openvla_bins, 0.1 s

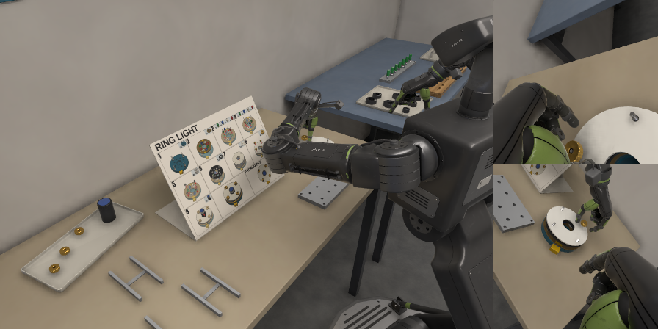R 555 -180 1286, 1 84 54, -98 -11 19, 72, tips 15 -12 123, 15 105 124, 7 44 75, -10 40 67, -21 39 59. L 240 -114 1434, 2 82 57, -14 56 -81, 26, tips 15 -18 125, 15 -75 125, 7 -44 74, -10 -40 66, -21 -39 60. Base. Camera 1614, -2 -83 -55

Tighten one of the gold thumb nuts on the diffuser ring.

128 128 128 128 128 128 190 128 128 128 128 128 128 128 128 128 128 128 128 128 128 128 128 128 128 128 128 128 57 128 124 128 128 132 128 128 128 128 128 128 128 128 128 128 128 128 128
